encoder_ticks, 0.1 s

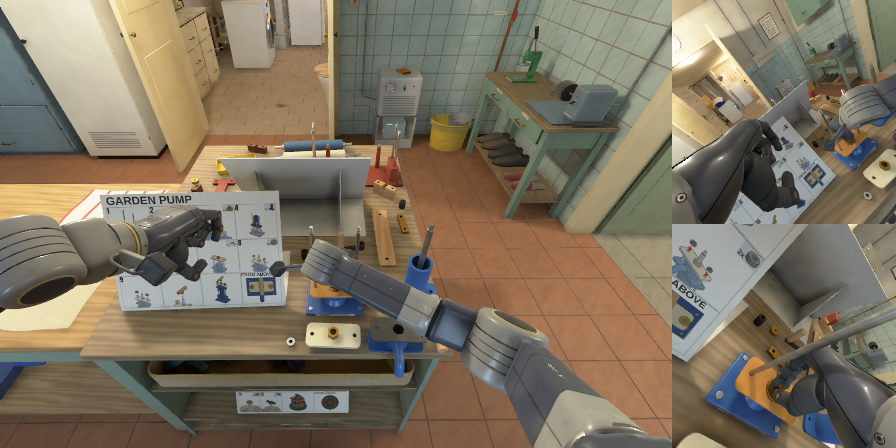R joints 2 53 -71 63 13 -75 59, 588 6 81, 0 -15 -99, 100 0 0, 3, tips 16 36 124, 23 51 125, 7 57 125, -10 43 56, -22 42 51. L joints 82 99 -88 126 68 -37 44, 459 208 330, 25 -18 -95, -92 26 -29, 20, tips 17 -23 106, 17 -72 108, 6 -43 74, -10 -40 66, -21 -39 60. Torso joints 670. Base. Head 0 43. Camera 117 2 717, 73 0 -68, 0 -100 0
2067,2655,1242,2767,2199,1200,2714,3,16,36,124,23,51,125,7,57,125,-10,43,56,-22,42,51,2986,3172,1041,3481,2824,1622,2554,20,17,-23,106,17,-72,108,6,-43,74,-10,-40,66,-21,-39,60,670,0,0,2048,2049,2537

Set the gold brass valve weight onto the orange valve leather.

2068,2654,1241,2768,2198,1200,2715,0,16,48,120,22,48,124,6,49,122,-11,43,56,-21,42,51,2986,3172,1042,3481,2824,1622,2554,20,17,-22,106,17,-71,108,6,-43,74,-10,-40,66,-21,-39,60,670,0,0,2048,2048,2537
